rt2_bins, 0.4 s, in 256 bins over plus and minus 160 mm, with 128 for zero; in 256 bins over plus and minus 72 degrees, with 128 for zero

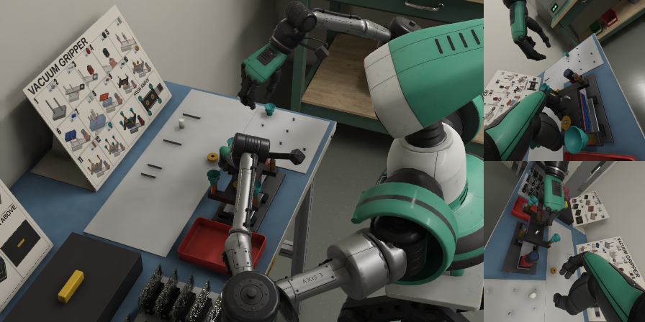R 478 -186 173, 14 -9 -99, 49 87 -1, 37, tips 15 21 124, 23 73 125, 7 73 126, -10 40 66, -21 39 59. L 437 46 107, 15 6 -99, -40 92 0, 22, tips 13 -29 124, 23 -67 125, 6 -66 125, -10 -40 61, -21 -40 55. Base. Camera 28 1088 1169, 27 -70 -66, -93 -36 0

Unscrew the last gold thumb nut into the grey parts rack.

0 128 128 128 128 128 128 157 128 128 128 128 128 128 128 128 128 128 128 128 128 128 128 129 129 128 128 127 48 184 128 129 128 128 126 128 128 126 128 128 128 128 128 128 128 128 128 128
